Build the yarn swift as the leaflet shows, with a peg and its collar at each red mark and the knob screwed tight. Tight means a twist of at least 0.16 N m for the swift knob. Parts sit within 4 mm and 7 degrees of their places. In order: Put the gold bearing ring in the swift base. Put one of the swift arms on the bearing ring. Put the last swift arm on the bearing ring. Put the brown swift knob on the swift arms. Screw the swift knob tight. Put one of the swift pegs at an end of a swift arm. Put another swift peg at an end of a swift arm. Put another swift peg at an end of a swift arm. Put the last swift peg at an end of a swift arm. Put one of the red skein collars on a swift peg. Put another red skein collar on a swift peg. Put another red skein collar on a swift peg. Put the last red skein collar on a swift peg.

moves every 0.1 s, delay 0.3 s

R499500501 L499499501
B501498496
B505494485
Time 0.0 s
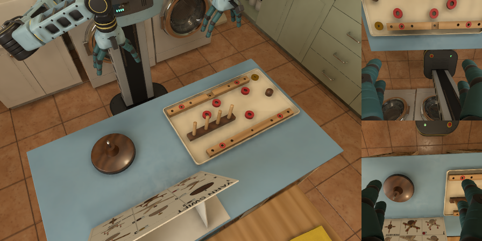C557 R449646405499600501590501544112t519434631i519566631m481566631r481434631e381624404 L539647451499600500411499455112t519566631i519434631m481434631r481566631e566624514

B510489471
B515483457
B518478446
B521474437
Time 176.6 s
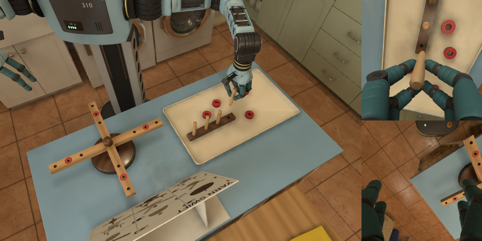C557 R370646383499600501600501492112t519434631i519566631m481566631r481434631e310624416 L553682402503600496433505574007t519510630i519486631m481496630r481506630e539631480

L446492479e505500473
L445495479e504498470
L444498479e504497466
L443499478
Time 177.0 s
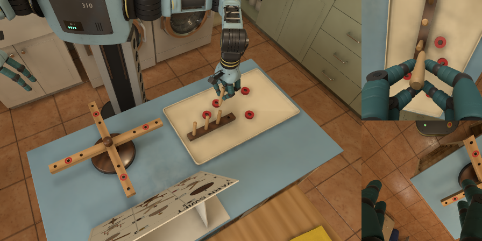C557 R370646383499600501600501492112t519434631i519566631m481566631r481434631e310624416 L538676395504600496433506574007t519510630i519486631m481496630r481506630e541631472

L442499478
L442499478
L442500478
L442500478
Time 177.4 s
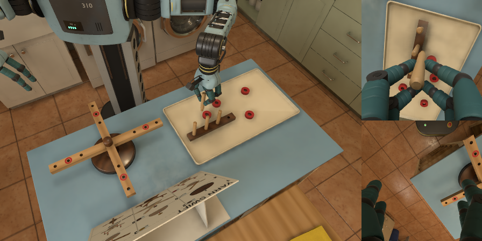C557 R370646383499600501600501492112t519434631i519566631m481566631r481434631e310624416 L520675388504600496433506574007t519510630i519486631m481496630r481506630e542630461

L443499478
L443499479
L443500479
L442500480e479494450
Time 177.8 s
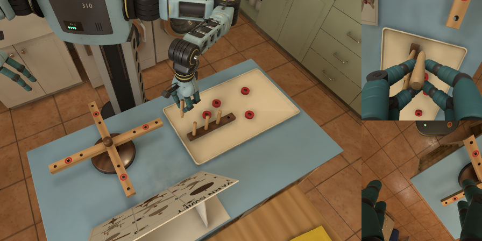C557 R370646383499600501600501492112t519434631i519566631m481566631r481434631e310624416 L502675380504600496433506574007t519510630i519486631m481496630r481506630e540628445

L442499481
L443498481
L443498480
L443498479
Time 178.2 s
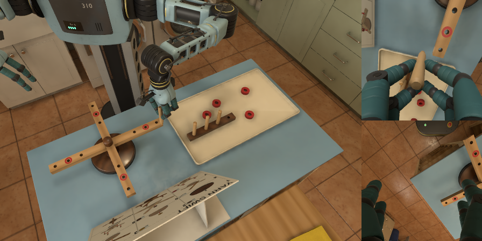C557 R370646383499600501600501492112t519434631i519566631m481566631r481434631e310624416 L484675373504600496433505574007t519510630i519486631m481496630r481506630e533627429

L444499479
L444499479
L444499479t500481490i500534478e456495463
L443499479
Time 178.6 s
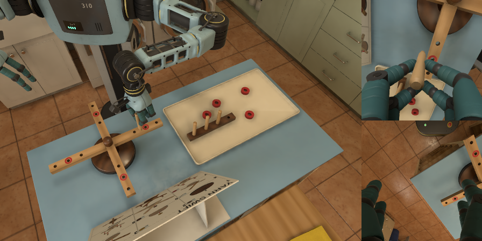C557 R369646383499600501600501492112t519434631i519566631m481566631r481434631e310624416 L466675367504600496433505574007t519510630i519486631m481496630r481506630e523626414

L443498478
L442498478
L442499478
L443499479
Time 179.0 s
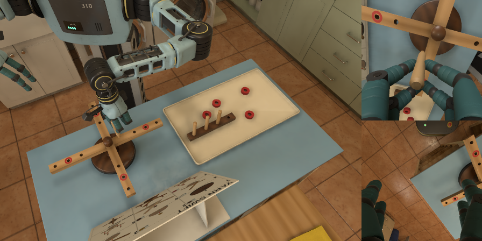C557 R369646383499600501600501492112t519434631i519566631m481566631r481434631e310624416 L450675361504600497433505574007t519510630i519486631m481496630r481506630e512625405

L444499480
L447501481e444499488
L450504482e445500492
L457508484e451501496
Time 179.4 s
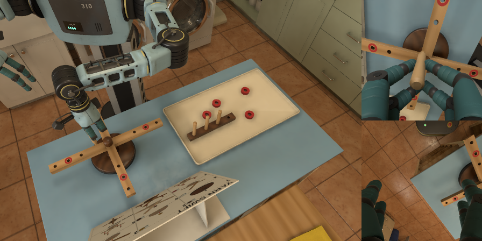C557 R369646383499600501600501492112t519434631i519566631m481566631r481434631e310624416 L430675353504600497433505574007t519510630i519487631m481496630r481506630e490624395

L465511487
L476514490
L484515492
L492515495
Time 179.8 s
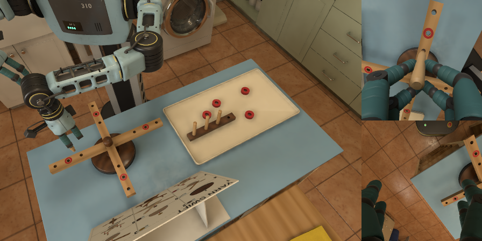C557 R369646383500600501600501492112t519434631i519566631m481566631r481434631e310624416 L414676347504600497433505574007t519510630i519487631m481496630r481506630e473624393

L497513498
L500509499
L501507500
hold
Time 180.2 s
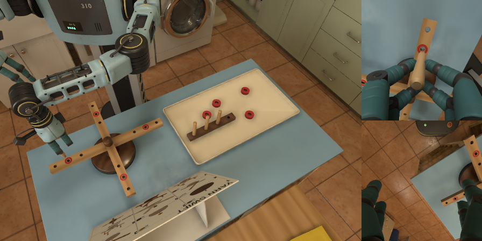C557 R369646383500600501600501492112t519434631i519566631m481566631r481434631e310624416 L408681344504600496433505574007t519510630i519487631m481496630r481506630e467627393

hold
hold
hold
hold
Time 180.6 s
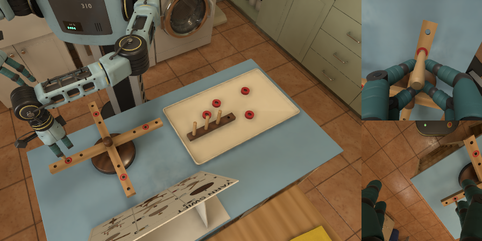C557 R369646383500600501600500492112t519434631i519566631m481566631r481434631e310624416 L408684344504600496433506574007t519510630i519487631m481496630r481506630e467628393

hold
L502499501
L503499501
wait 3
L502500502
L502501502
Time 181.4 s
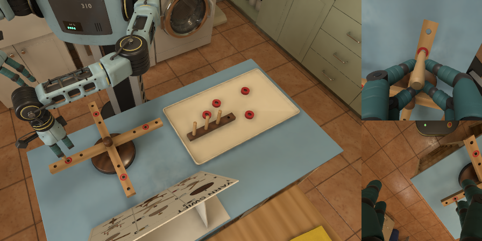C557 R369646383500600501600500492112t519434631i519566631m481566631r481434631e310624416 L408684344503600496433506574007t519510630i519487631m481496630r481506630e468628393

L503502502
L503503503t500481491i500535477
L503504503
L502505503
L502505503
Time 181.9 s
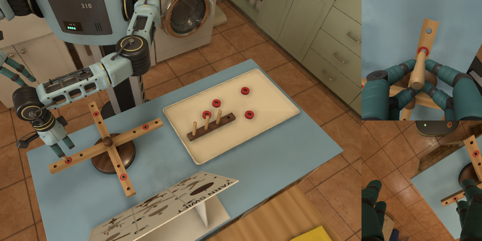C557 R369646383500600501600500492112t519434631i519566631m481566631r481434631e310624416 L409684344503600496433506574007t519510630i519487631m481496630r481506630e469628393

L501505502
L501505502
L501505502
L501505502
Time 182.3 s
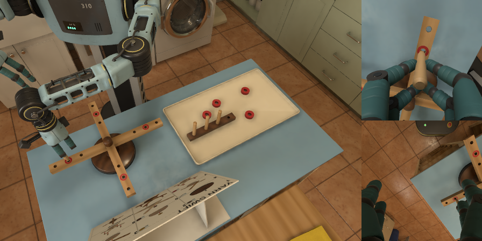C557 R369646383500600501600500492112t519434631i519566631m481566631r481434631e310624416 L409686345504600496433506574007t519511631i519487630m481496630r481506630e469629392

L501505501
L501504501
L501503501
hold
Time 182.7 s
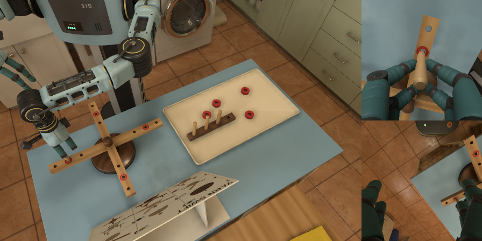C557 R369646383500600501600500492112t519434631i519566631m481566631r481434631e310624416 L409687345504600496433506574007t519511631i519487630m481496630r481506630e470629392

hold
L501500501
L501499501
L501497501
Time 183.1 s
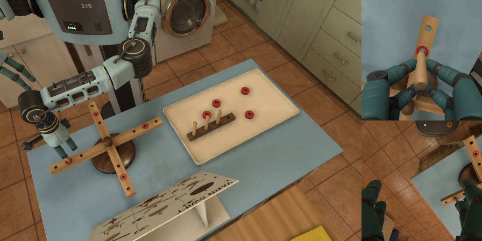C557 R369646383500600501600500492112t519434631i519566631m481566631r481434631e310624416 L409688345503600495433506574007t519511631i519487630m481496630r481506630e469630392

L501496501
L501496501501500501500t500479489i500533478
L501496501
L502497500502500503500
L502498500503500503500
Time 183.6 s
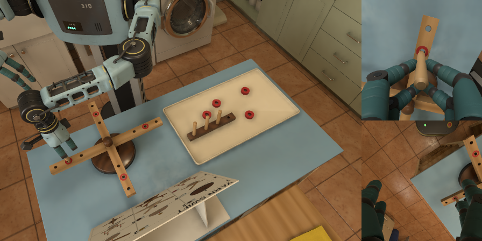C557 R369646383500600501600500492112t519434631i519566631m481566631r481434631e310624416 L409688345503600496433506574007t519511631i519488630m481496630r481506630e469630392

L502499499503500503500
L501499500503500502500
hold
hold
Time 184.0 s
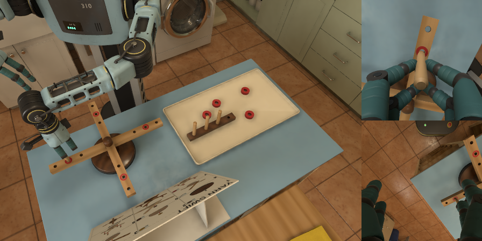C557 R369646383500600501600500492112t519434631i519566631m481566631r481434631e310624416 L409687345500600499433501574007t519511631i519487630m481496630r481506630e470630392

L501499501
hold
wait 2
L501500501
L501501501
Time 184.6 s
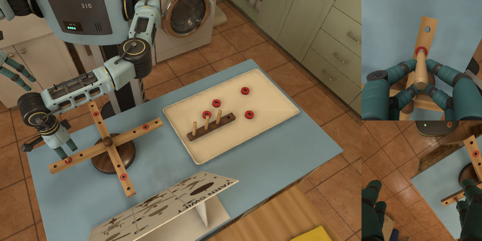C557 R369646383500600501600500492112t519434631i519566631m481566631r481434631e310624416 L409687344499600500433499574007t519511631i519487630m481496630r481506630e469630392

L501502501
L501502501
L501502502
L501502502
L501503501
hold
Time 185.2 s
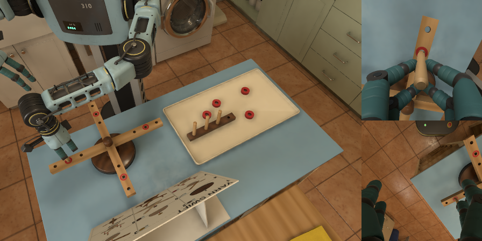C557 R369646383500600501600500492112t519434631i519566631m481566631r481434631e310624416 L409688344500600500433499574007t519511631i519487630m481496630r481506630e469631392

L500502501
hold
hold
hold
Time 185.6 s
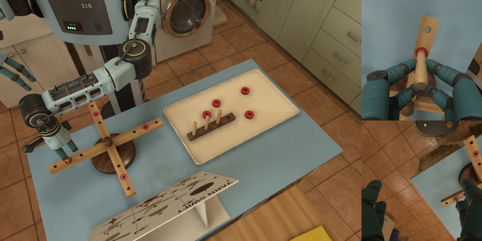C557 R369646383500600501600500492112t519434631i519566631m481566631r481434631e310624416 L409688344499600500433499574007t519511631i519487630m481496630r481506630e469631393

hold
L501500501
L501501501
L501503501
L501504501
L502505502
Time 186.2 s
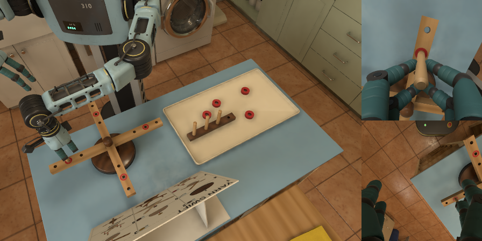C557 R369646383500600501600500492112t519434631i519566631m481566631r481434631e310624416 L409689344500600500433499574007t519511631i519487630m481496630r481506630e469631393

L502505502
L502504502
L501503501
L500503501
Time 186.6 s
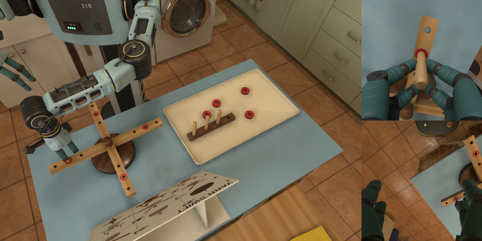C557 R369646383500600501600500492112t519434631i519566631m481566631r481434631e310624416 L409691344500600500433499574007t519511631i519487630m481496630r481506630e469632393

hold
hold
L501500501
hold
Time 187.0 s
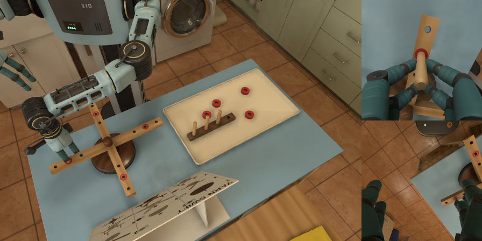C557 R369646383500600501600500492112t519434631i519566631m481566631r481434631e310624416 L409692344499600500433499574007t519511631i519487630m481496630r481506630e469633393

hold
hold
hold
L501501501
hold
L501502501
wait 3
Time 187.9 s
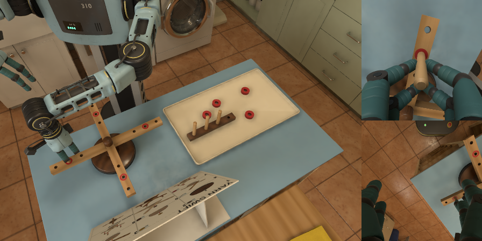C557 R369646383500600501600500492112t519434631i519566631m481566631r481434631e310624416 L409692344499600500433499574007t519511631i519487630m481496630r481506630e469633393

hold
L501499501
L501498501
L501496501
L501495501
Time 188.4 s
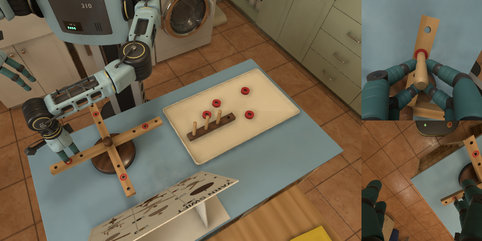C557 R369646383500600501600500492112t519434631i519566631m481566631r481434631e310624416 L409692344499600500433499574007t519511631i519488630m481496630r481506630e469633393

L501495501
L501495501
L501496501
Li500532480
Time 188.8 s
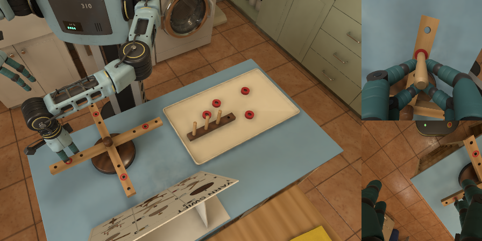C557 R369646383500600501600500492112t519434631i519566631m481566631r481434631e310624416 L409691344499600500433499574007t519511631i519488630m481496630r481506630e469632393

hold
hold
hold
L501500502
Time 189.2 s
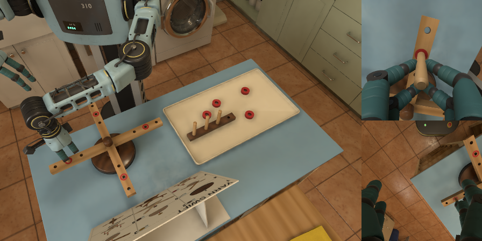C557 R369646383500600501600500492112t519434631i519566631m481566631r481434631e310624416 L409690344499600500433499574007t519511631i519487630m481496630r481506630e469632393

hold
L501501502
L501501501
L501501501
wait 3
Lt500489495i500518491m500516491r500484491
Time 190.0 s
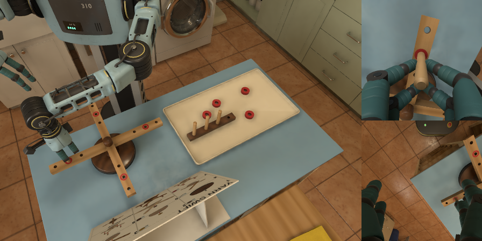C557 R369646383500600501600500492112t519434631i519566631m481566631r481434631e310624416 L409691344500600500433499574007t519511631i519487630m481496630r481506630e469632393

Lt500499500i500499500m500499500r500499500
Lt500502500i500498500m500498500r500502500
Lt500504500i500496500m500496500r500504500
Lt500511500i500491500m500487500r500512500
Lt500512500i500488500m500486501r500513501
Lt500507500i500493501
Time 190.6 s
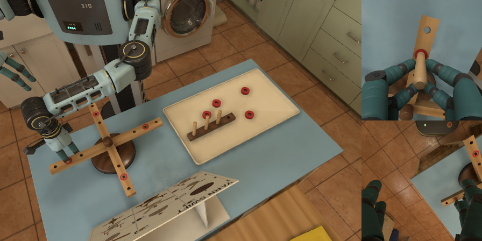C557 R369646383500600501600500492112t519434631i519566631m481566631r481434631e310624416 L409691344500600500433499574012t519513631i519484631m481493630r481508630e469632393

Li500499500m500493500r500507500
hold
Lm500498500r500502500
hold
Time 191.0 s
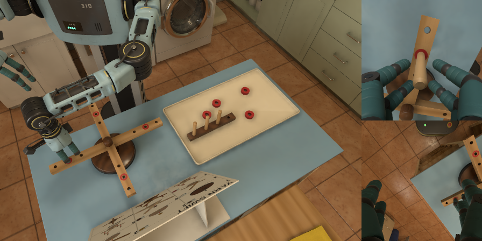C557 R369646383500600501600500492112t519434631i519566631m481566631r481434631e310624416 L409691344500600500433499574031t519523631i519475631m481480631r481520631e469632393

hold
L503499504
L506497506e510496501
L511495510
L516493513
L521493516
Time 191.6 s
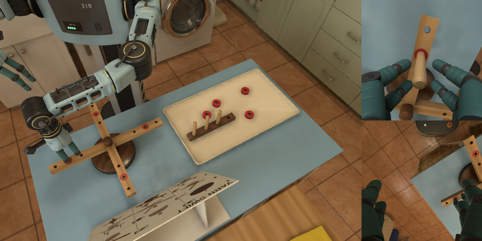C557 R369646383500600501600500492112t519434631i519566631m481566631r481434631e310624416 L409691345499600500433500574029t519523631i519477631m481478631r481522631e470632392

L525492519
L533492520
L540492521
L547494522
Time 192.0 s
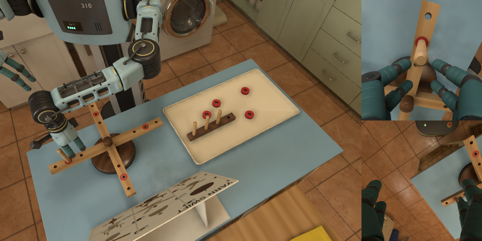C557 R369646383500600501600500492112t519434631i519566631m481566631r481434631e310624416 L415689349499600500433500574029t519523631i519477631m481478631r481522631e479631393

L552495523e553497515
L555497523e553497520
L556497522e551498523
L557497522e549498527
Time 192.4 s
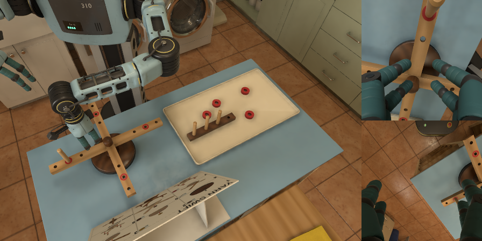C557 R369646383500600501600500492112t519434631i519566631m481566631r481434631e310624416 L426687354499600499433500574029t519523631i519477631m481478631r481522631e490630395

L558497522
L558497523
L558496523
L557496524
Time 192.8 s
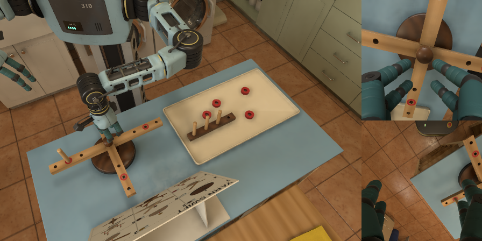C557 R369646383500600501600500492112t519434631i519566631m481566631r481434631e310624416 L446686362499600499433500574029t519523631i519477631m481478631r481522631e511629404

L557495524
L556496523
L556497522
L557498521
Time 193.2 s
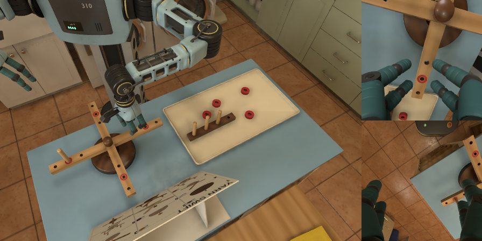C557 R369646383500600501600500492112t519434631i519566631m481566631r481434631e310624416 L465685369499600499433500574029t519523631i519477631m481478631r481522631e525629417

L557499520
L556501519
L555503519
L556504519
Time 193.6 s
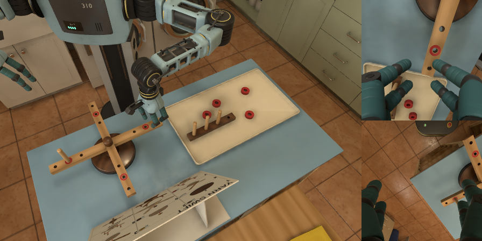C557 R370646383500600501600500492112t519434631i519566631m481566631r481434631e310624416 L483684375499600500433499574029t519523631i519477631m481478631r481522631e535630432

L557505519
L558505519
L558505519
L558505518
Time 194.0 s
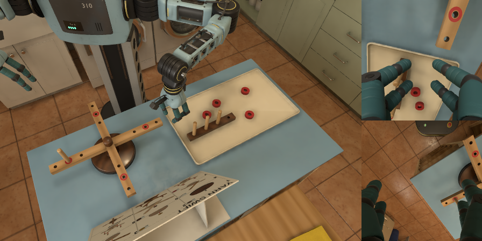C557 R370646383500600501600501492112t519434631i519566631m481566631r481434631e310624416 L498685380499600500433499574029t519523631i519477631m481478631r481522631e539630443

L558504518e502501533
L558503518e500502529
L557503518e500503526
L553505517e500501522
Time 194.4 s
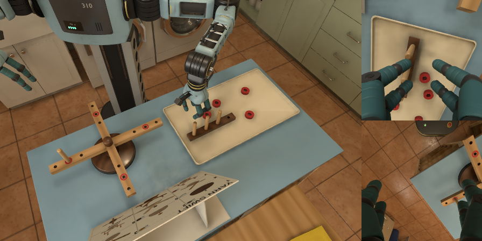C557 R370646383500600501600501492112t519434631i519566631m481566631r481434631e310624416 L519687386499600500433499574029t519523631i519477631m481478631r481522631e542629460

L547508516e499500517
L535513513e500500512
L524517509e500500506
L513521506e500500502
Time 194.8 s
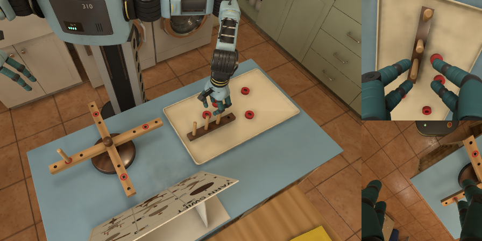C557 R370646383499600501600501492112t519434631i519566631m481566631r481434631e310625416 L537689391499600500433499574029t519523631i519477631m481478631r481522631e541630468

L506524504e501500499
L502525502e501501498
L501525502
L500524502
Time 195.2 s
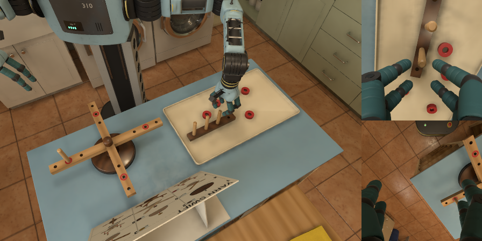C557 R370646383499600501600501492112t519434631i519566631m481566631r481434631e310624416 L543694393499600500433499574029t519523631i519477631m481478631r481522631e541630470

L500522502
L500518502
L500513502
L500507501
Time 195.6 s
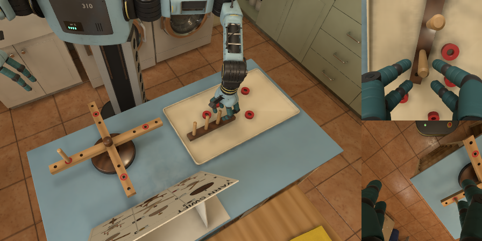C557 R370646383499600501600501492112t519434631i519566631m481566631r481434631e310625416 L544703394499600500433499574029t519523631i519477631m481478631r481522631e541630469

hold
hold
hold
hold
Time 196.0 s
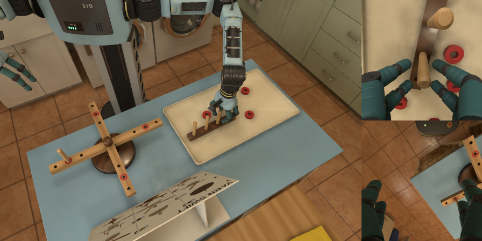C557 R370646383499600501600501492112t519434631i519566631m481566631r481434631e310625416 L544707394499600500433499574029t519523631i519477631m481478631r481522631e541630468

hold
hold
L497499501
hold
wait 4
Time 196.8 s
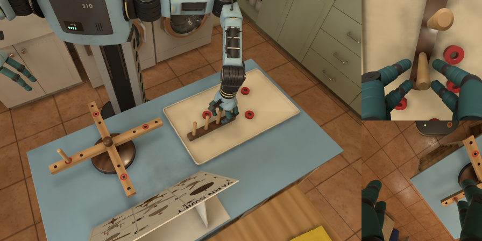C557 R370646383499600501600501492112t519434631i519566631m481566631r481434631e310625416 L544707394499600500433499574029t519523631i519477631m481478631r481522631e541630468

L498499502
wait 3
Lt500495500i500504500m500505500r500495500
hold
Lt500495500i500504500m500505500r500495500
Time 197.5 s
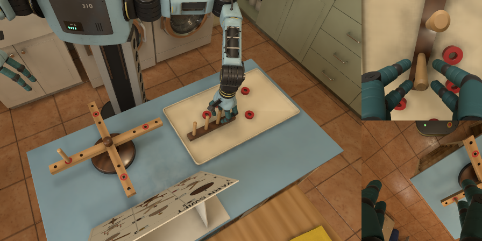C557 R370646383499600501600501492112t519434631i519566631m481566631r481434631e310625416 L543707394499600500433499574029t519523631i519477631m481478631r481522631e541630468

Lt500495500i500504500m500505500r500495500
Lt500495500i500504500m500505500r500495500
Lt500495500i500504500m500505500r500495500
Lt500495500i500504500m500505500r500495500
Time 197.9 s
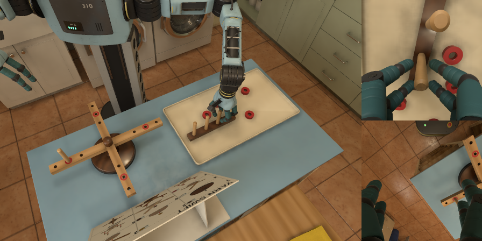C557 R370646383499600501600501492112t519434631i519566631m481566631r481434631e310625416 L543707394499600500433499574019t519517631i519481631m481483631r481517631e541630468

Lt500495500i500504500m500505500r500495500
Lt500499500i500499500m500505500r500495500
Lm500505500r500495500
Lm500505500r500495500
